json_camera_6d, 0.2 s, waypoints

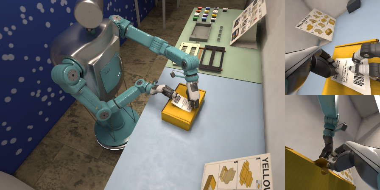R 177 15 902, 81 59 -7, 16 -33 -93, 18, tips 15 39 124, 23 73 129, 5 71 126. L 258 50 871, 10 63 77, -22 -74 64, 6, tips 15 -36 125, 21 -57 125, 4 -58 125. Base. Camera 1590, -11 -65 -75
{"right": {"position": [0.177, 0.015, 0.902], "rotation": [0.569, -0.740, 0.358, 0.161, -0.327, -0.931], "gripper": 0.018, "thumb": [0.015, 0.039, 0.124], "index": [0.023, 0.073, 0.129], "middle": [0.005, 0.071, 0.126]}, "left": {"position": [0.258, 0.050, 0.871], "rotation": [-0.969, 0.237, -0.064, -0.223, -0.739, 0.636], "gripper": 0.006, "thumb": [0.015, -0.036, 0.125], "index": [0.021, -0.057, 0.125], "middle": [0.004, -0.058, 0.125]}, "base": [0.000, 0.000, 0.000]}

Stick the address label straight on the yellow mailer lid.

{"right": {"position": [0.176, 0.015, 0.902], "rotation": [0.569, -0.740, 0.358, 0.161, -0.327, -0.931], "gripper": 0.018, "thumb": [0.015, 0.039, 0.124], "index": [0.023, 0.073, 0.129], "middle": [0.005, 0.071, 0.126]}, "left": {"position": [0.259, 0.055, 0.877], "rotation": [-0.969, 0.237, -0.071, -0.227, -0.737, 0.637], "gripper": 0.007, "thumb": [0.015, -0.036, 0.125], "index": [0.021, -0.057, 0.125], "middle": [0.004, -0.057, 0.125]}, "base": [0.000, 0.000, 0.000]}
